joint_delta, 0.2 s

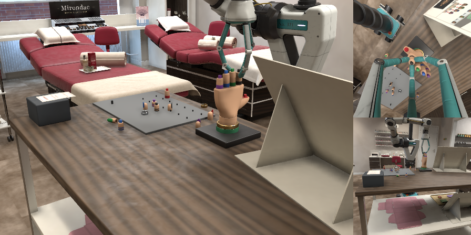R joints 128 21 -101 104 -60 86 -108, 394 42 1047, -2 -1 -100, 99 12 -2, 13, tips 0 -15 198, 11 6 198, -10 6 198. Torso joints 277. Base. Camera 1196 757 1285, -59 -74 -33, -78 63 -2

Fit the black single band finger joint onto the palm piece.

R500501500499500501499498t500499500i501500500m499500500 B500500500
